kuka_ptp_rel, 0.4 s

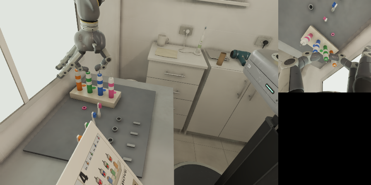R joints 6 50 -3 83 -13 50 -57, 706 -109 191, 6 -6 -100, 81 59 2, 24, tips 0 -25 158, 30 123 159, 0 22 160, -30 123 159. Torso joints 904. Base. Camera 429 451 523, 9 -81 -58, -98 -18 10

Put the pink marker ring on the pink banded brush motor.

PTP_REL {A1 -8.95, A2 6.79, A3 -4.74, A4 -1.36, A5 1.15, A6 -10.11, A7 16.26}
GRIP(23.6)
